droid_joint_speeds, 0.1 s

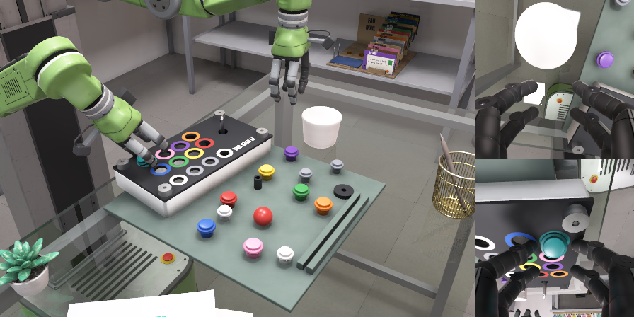R joints 1 -40 45 110 84 -135 -108, 340 -67 78, 10 53 -84, -98 18 0, 39, tips 18 -28 147, 18 28 147, -18 27 147, -18 -27 146. L joints 4 -19 89 40 125 142 -141, 495 229 118, 0 0 -100, 16 -99 0, 40, tips 19 28 147, 18 -28 147, -18 -28 147, -18 28 147. Torso joints 647. Base. Camera 912 -600 551, -47 69 -55, 84 55 -2

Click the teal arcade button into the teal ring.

[0.00, -0.01, 0.00, 0.01, 0.00, 0.00, 0.00, 0.81, 0.000, 0.000, 0.000, 0.000, 0.000, 0.000, 0.000, 0.000, 0.000, 0.000, 0.000, 0.000, 0.00, -0.01, 0.01, 0.01, 0.00, 0.00, 0.00, 0.68, 0.000, 0.000, 0.000, 0.000, 0.000, 0.000, 0.000, 0.000, 0.000, 0.000, 0.000, 0.000, 0.000, 0.000, 0.000, 0.00]
